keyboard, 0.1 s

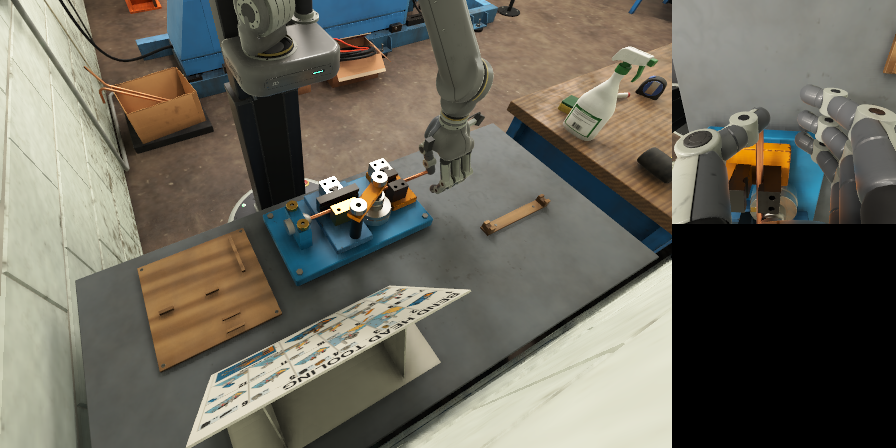R 281 641 633, 8 100 5, 48 0 -88, 30, tips 0 -28 175, 30 25 178, 0 26 178, -30 25 178. Base. Camera 729, 2 81 59, 100 -2 0

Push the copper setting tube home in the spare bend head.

> a2 s1
